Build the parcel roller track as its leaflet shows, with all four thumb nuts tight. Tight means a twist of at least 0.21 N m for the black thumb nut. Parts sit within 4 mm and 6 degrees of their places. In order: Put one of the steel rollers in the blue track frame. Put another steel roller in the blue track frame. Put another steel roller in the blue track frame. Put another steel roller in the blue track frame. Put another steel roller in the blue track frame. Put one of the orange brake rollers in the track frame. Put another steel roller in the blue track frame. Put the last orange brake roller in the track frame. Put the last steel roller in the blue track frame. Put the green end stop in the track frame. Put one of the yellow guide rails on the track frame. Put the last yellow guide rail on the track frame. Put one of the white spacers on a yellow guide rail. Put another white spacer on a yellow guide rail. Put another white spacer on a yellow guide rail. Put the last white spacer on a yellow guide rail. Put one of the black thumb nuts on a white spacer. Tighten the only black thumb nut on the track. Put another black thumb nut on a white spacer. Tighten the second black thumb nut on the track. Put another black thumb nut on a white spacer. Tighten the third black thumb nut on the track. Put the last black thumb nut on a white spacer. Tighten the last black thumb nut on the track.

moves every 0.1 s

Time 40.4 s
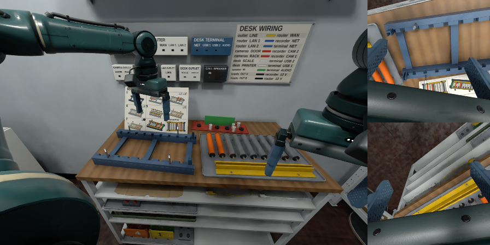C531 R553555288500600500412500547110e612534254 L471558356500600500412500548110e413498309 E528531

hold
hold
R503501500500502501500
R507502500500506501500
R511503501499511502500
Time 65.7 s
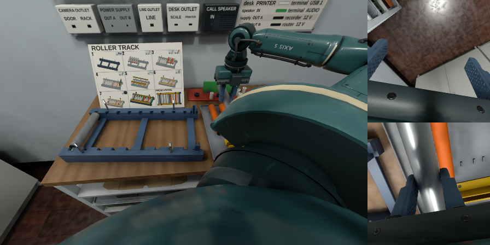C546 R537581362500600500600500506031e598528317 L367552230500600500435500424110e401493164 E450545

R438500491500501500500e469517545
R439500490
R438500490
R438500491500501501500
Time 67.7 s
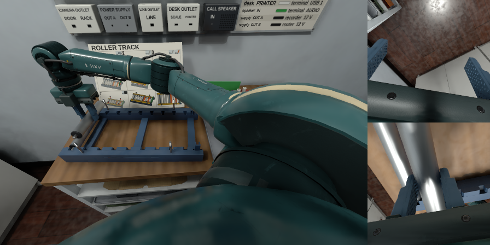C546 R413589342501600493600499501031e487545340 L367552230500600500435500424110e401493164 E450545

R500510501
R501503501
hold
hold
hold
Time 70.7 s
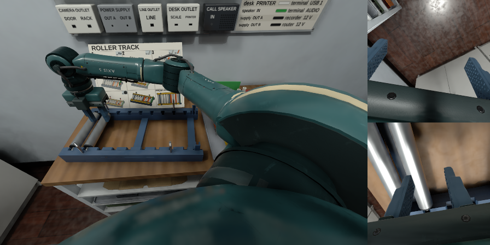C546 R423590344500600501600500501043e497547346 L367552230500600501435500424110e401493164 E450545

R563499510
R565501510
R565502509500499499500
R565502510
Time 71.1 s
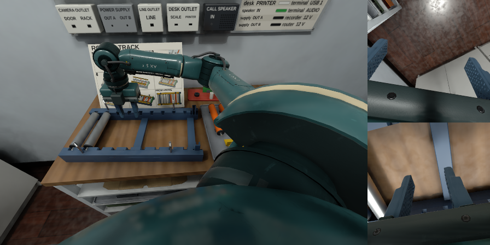C546 R451590349499600501600501502043e525548354 L367552230500600500435500424110e401493164 E450545

R565501510499499499500
R565501509
R565501509
R565501509500499499500
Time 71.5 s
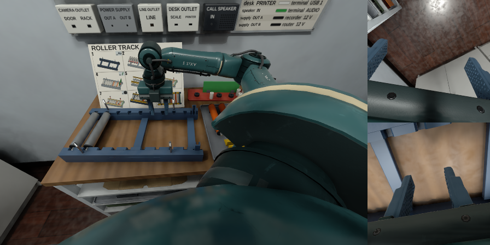C546 R479590353500600501600500503043e553546351 L367552230500600500435500424110e401493164 E450545

R565501509
R564500510
R564500510499499500500
R564500510
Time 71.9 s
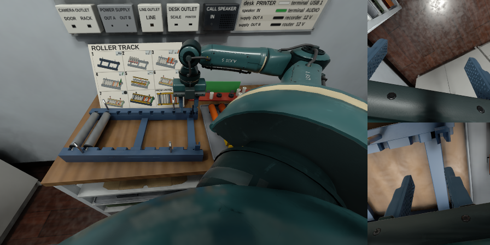C546 R504590357500600501600500504043e580538338 L367552230500600500435500424110e401493164 E450545

R564500510500499499500e544480457
R564500510e537483456
R564500510e531484456
R564500510500499500500e525485457
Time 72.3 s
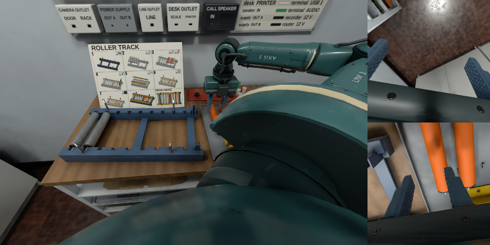C546 R535590362500600500600500505043e597529319 L367552230500600500435500424110e401493164 E450545

R563500509e520489460
R564499509e515492465
R564499509500499499500e511493470
R563499509e508497476
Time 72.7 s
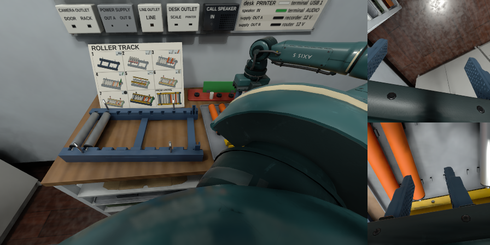C546 R564590366500600500600500507043e604525303 L367552230500600501435500424110e401493164 E450545

R557500508e506499481
R549500507e504501487
R536500506500499500500
R523500504
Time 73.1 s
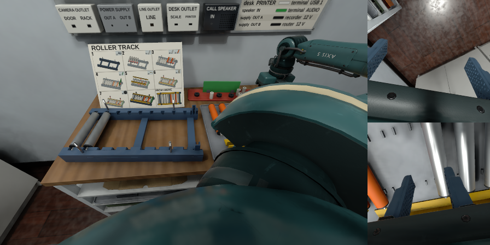C546 R585590369499600500600501508043e606525297 L367552230500600500435500424110e401493164 E450545

R511500502
hold
hold
hold
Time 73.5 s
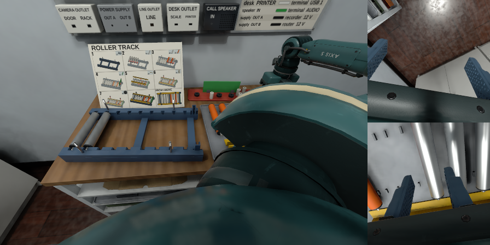C546 R588590369500600500600500508043e606525296 L367552230500600500435500424110e401493164 E450545

R500507500
R499516500
R499525500
R499529501
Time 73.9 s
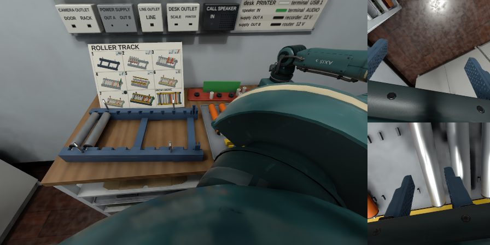C546 R588598369500600500600500508043e606526298 L367552230500600500435500424110e401493164 E450545

R500529501
R501526500e500508504
R501521500
R500516500
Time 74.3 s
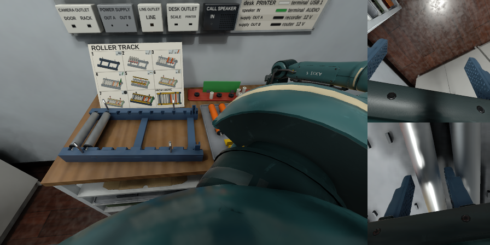C546 R588608369500600500600500508043e606529300 L367552230500600500435500424110e401493164 E450545

R500509499
hold
R500500500
R500500501500500499476
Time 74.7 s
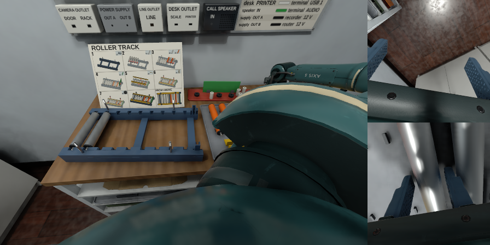C546 R588610369500600500600500508043e606529300 L367552230500600500435500424110e401493164 E450545

hold
R500500500500500500500
hold
hold
hold
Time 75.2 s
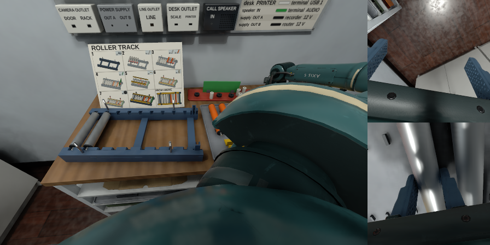C546 R588610369500600500600500508031e605529301 L367552230500600500435500424110e401493164 E450545

R500491500
R499481500
R498466500
R496454499e502493490
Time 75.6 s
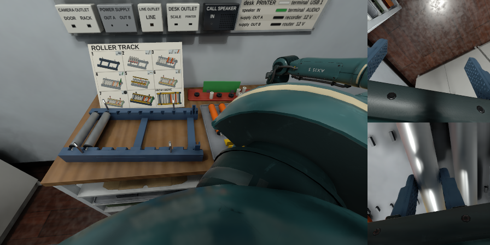C546 R587602369500600500600500508031e606527299 L367552230500600500435500424110e401493164 E450545

R486448497
R473451495
R458466493500501500500
R446483491e496498512
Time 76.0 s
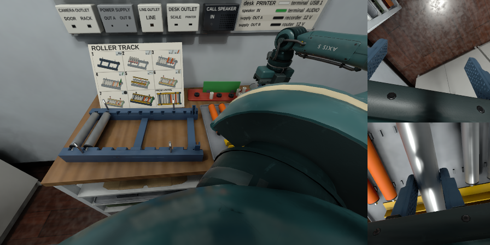C546 R576583367501600501600499507031e605523298 L367552230500600500435500424110e401493164 E450545

R440493490e494503520
R439498490e492504525
R439500490500501501500e488506531
R439500490
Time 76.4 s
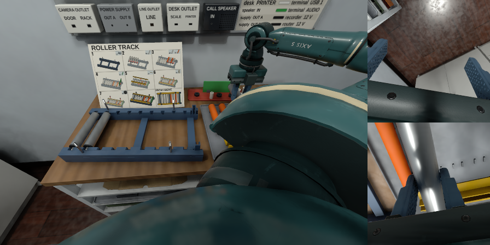C546 R550581363500600501600499506031e602524308 L367552230500600500435500424110e401493164 E450545

R439500491500501500500
R439500491
R438500491
R438500490500501501500
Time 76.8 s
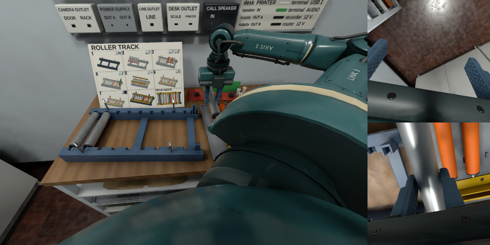C546 R523581359501600501600499505031e590530327 L367552230500600500435500424110e401493164 E450545

R438499490
R438499490
R438499490499501500500e442524537
R437499489
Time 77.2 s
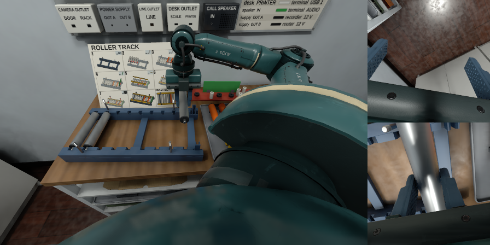C546 R495581354501600500600499504031e568542346 L367552230500600500435500424110e401493164 E450545

R438499489
R439501489500501501500
R438500490e439501511
R438500490e443488507
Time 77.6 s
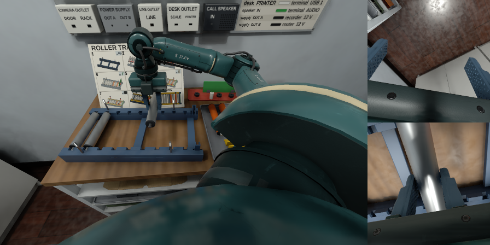C546 R468582349501600499600499502031e540547354 L367552230500600500435500424110e401493164 E450545

R438500490501500501500e440490501
R439500490501501501500e440497495
R440500490e441498490
R441502491e443497486
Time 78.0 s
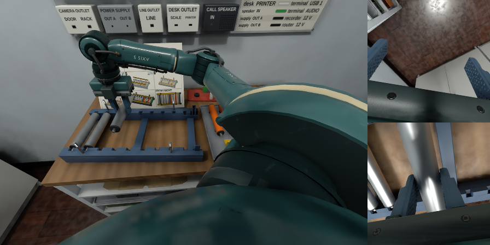C546 R441582345501600500600499501031e513545352 L367553230500600500435500424110e401493164 E450545

R452510492497500501500e458501486
R466520494494501501500
R483522498493500501500
R495518500494500501500
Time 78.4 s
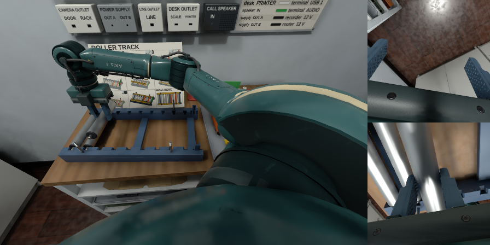C546 R425589342501600493600499501031e499547347 L367552230500600500435500424110e401493164 E450545

R500510501496500501500
R501503501
hold
hold
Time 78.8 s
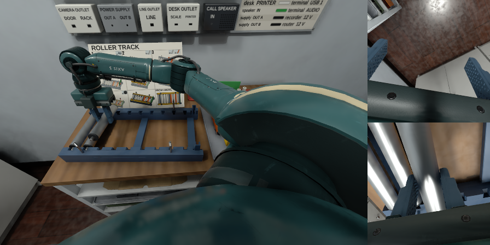C546 R425592342500599490600500501031e500549347 L367552230500600500435500424110e401493164 E450545

R501506500
R501513500500500499500
R501516500
R500516501
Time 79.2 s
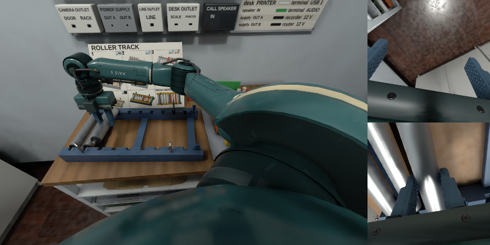C546 R426596342501599490600499501031e500551346 L367552230500600500435500424110e401493164 E450545

R500513503
R500510504
R500508503502500501500
R500508501505500501500
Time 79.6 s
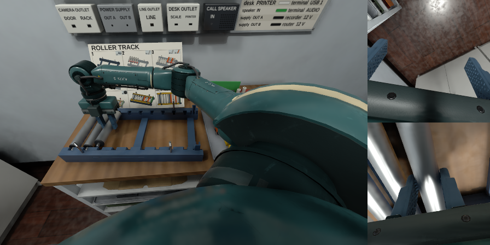C546 R426601343500599490600500501031e500553346 L367552230500600500435500424110e401493164 E450545

R500508500507500500500
R500507499507500500500
R500504498
R501500499501500500500
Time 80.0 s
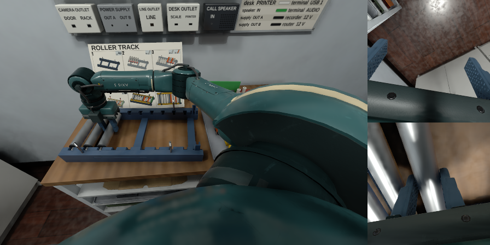C546 R426605343500600500600500501031e500553346 L367552230500600500435500424110e401493164 E450545

hold
R500499500
R500500500500500500515
R500500500500500500512
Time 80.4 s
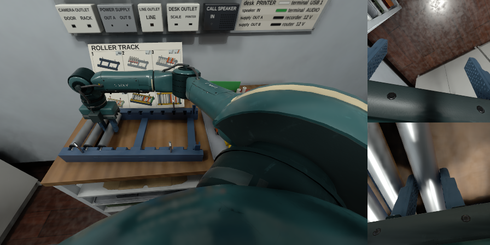C546 R426605343500600500600500501031e501554346 L367552230500600500435500424110e401493164 E450545

hold
hold
R500499500
R500491500
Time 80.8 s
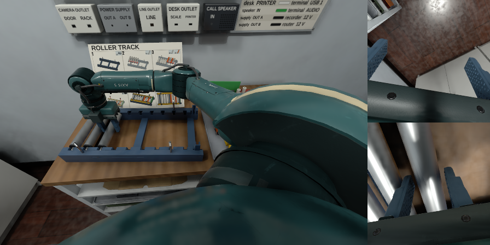C546 R426605343500600500600500501043e500553346 L367552230500600500435500424110e401493164 E450545

R502481500
R511470502
R523464504
R541473507
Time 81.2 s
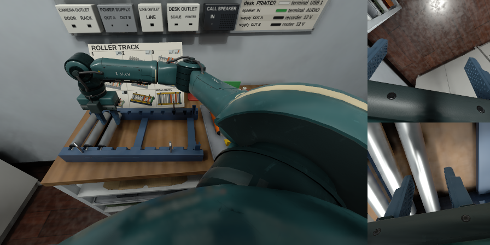C546 R429595344500600500600500501043e505549349 L367552230500600500435500424110e401493164 E450545

R556488510500499499500
R563497511
R564500510499499500500
R565502509
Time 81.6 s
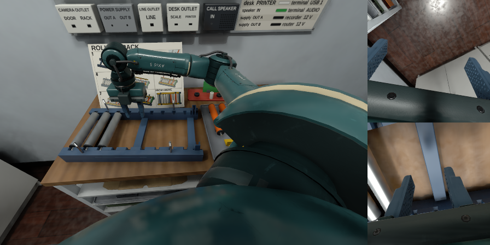C546 R457589348500600500600500502043e530548354 L367552230500600500435500424110e401493164 E450545

R565502509500499499500
R565501509500499499500
R564500509
R565500509
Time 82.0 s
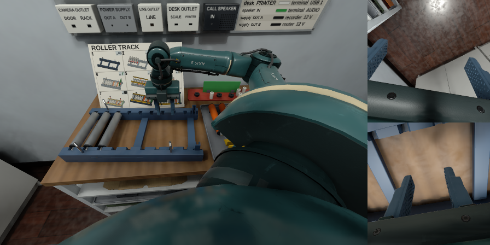C546 R485589353500600501600500503043e560544349 L367552230500600500435500424110e401493164 E450545

R564501509499499499500
R564500509
R564500509500499500500
R564501510500499500500e546481456
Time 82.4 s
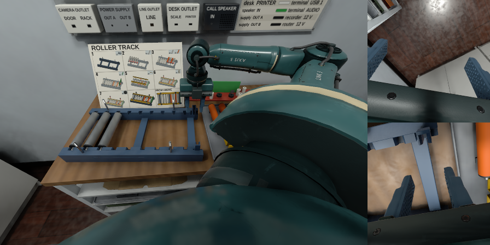C546 R513590356500600500600500504043e585535334 L367552230500600500435500424110e401493164 E450545

R564501510
R563500511
R564499511500499499500
R564499511
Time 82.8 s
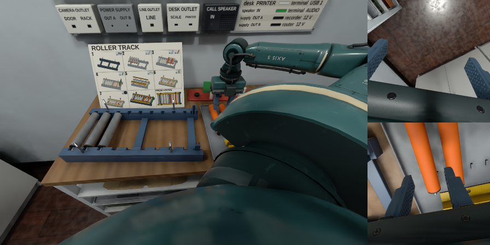C546 R538590361500600500600500505043e600528314 L367552230500600500435500424110e401493164 E450545

R563500510e516493464
R563500510500499500500e512497469
R564500509e509497473
R564500509500499499500e507498477
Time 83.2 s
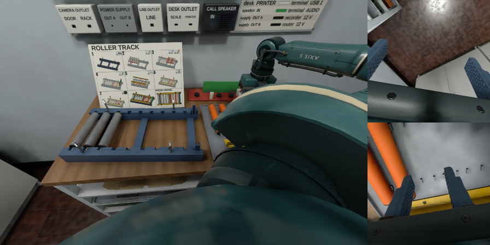C546 R569590365499600500600501506043e605526300 L367552230500600500435500424110e401493164 E450545

R563500509e504499485
R557499509500499499500e503502490
R550499508
R536500506
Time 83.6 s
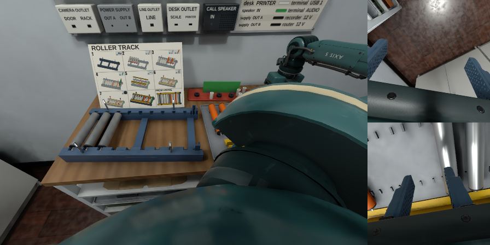C546 R592590369500600500600500507043e607527295 L367552230500600501435500424110e401493164 E450545

R523500504
R511500502
hold
hold
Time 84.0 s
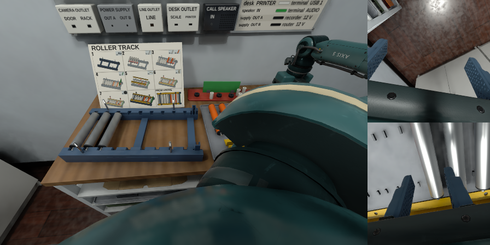C546 R601590370500600500600500507043e607527296 L367552230500600500435500424110e401493164 E450545

hold
R500507500
R500517500
R499525500500499500500
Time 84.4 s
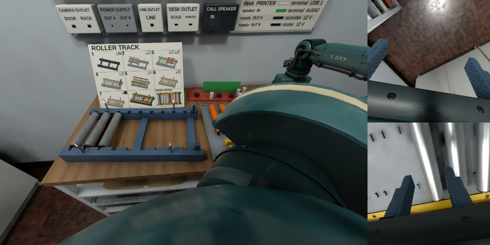C546 R601593370501600500600500507043e607527296 L367552230500600500435500424110e401493164 E450545

R499530500
R499529500e501512502
R500526500e501512501
R500521500e500507502
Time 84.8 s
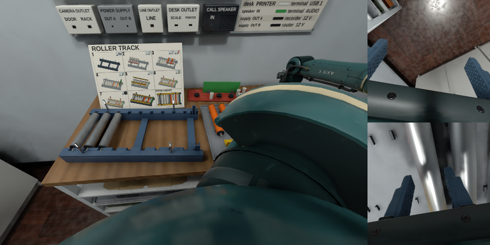C546 R601606370500600500600500508043e607532298 L367553230500600500435500424110e401493164 E450545

R500516500e499503503
R500509500e499500503
hold
hold
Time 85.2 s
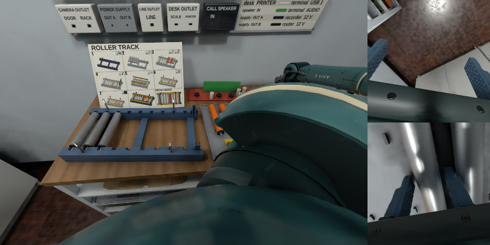C546 R601610370501600500600499508043e606532299 L367552230500600500435500424110e401493164 E450545

R500500500500500500476
hold
hold
hold
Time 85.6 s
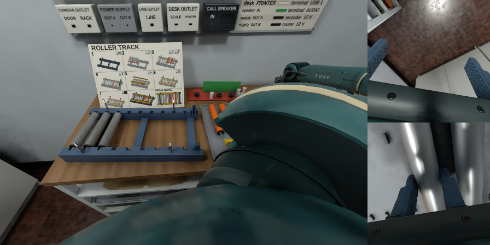C546 R601610370501600500600499508031e606532299 L367552230500600500435500424110e401493164 E450545

hold
hold
R500491500
R500480500
R499466499
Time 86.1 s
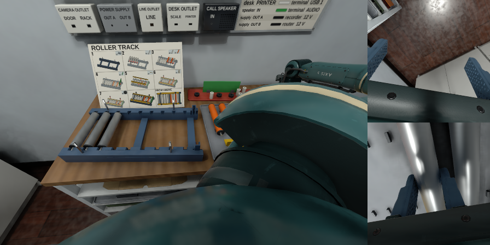C546 R601606370501600500600499508031e606531298 L367552230500600500435500424110e401493164 E450545

R496455499e501490491
R487449497
R473451495500501501500
R457465493
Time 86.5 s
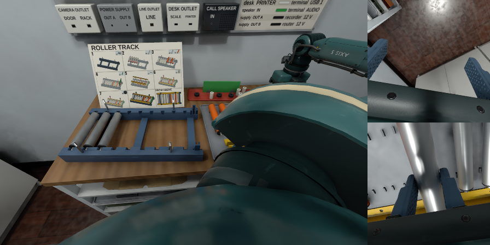C546 R595585369500600500600500508031e606525294 L367552230500600500435500424110e401493164 E450545

R446482492e498495505
R440494491500500500500e498500509
R439499490500501500500e496500515
R437501490e494502522
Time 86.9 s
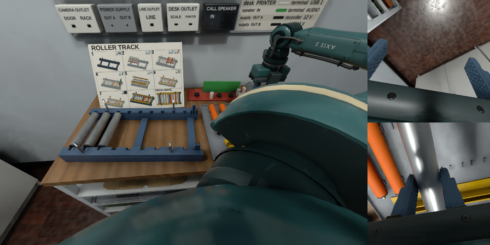C546 R573581365501600501600499507031e605523298 L367552230500600500435500424110e401493164 E450545

R437501490e491504528
R437500490500501501500e488505532
R437499490e483507538
R438499490e479511542
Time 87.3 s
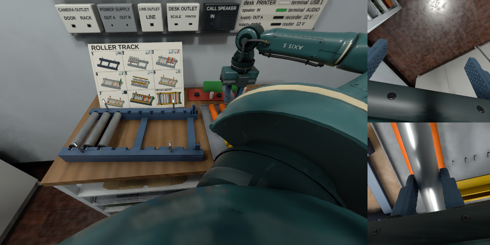C546 R542581360501600501600499505031e600525312 L367552230500600500435500424110e401493164 E450545

R437500490500501501500e473516546
R438500489e469520546
R439500489500501500500
R439500489
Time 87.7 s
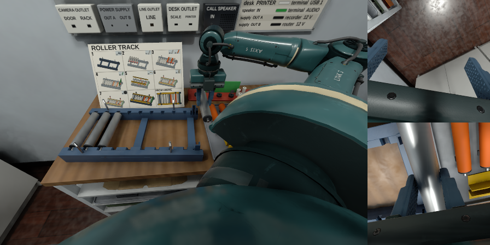C546 R515581356500600501600500504031e586534333 L367552230500600500435500424110e401493164 E450545

R439500489
R438500489500501501500
R437499490500501501500
R438500490
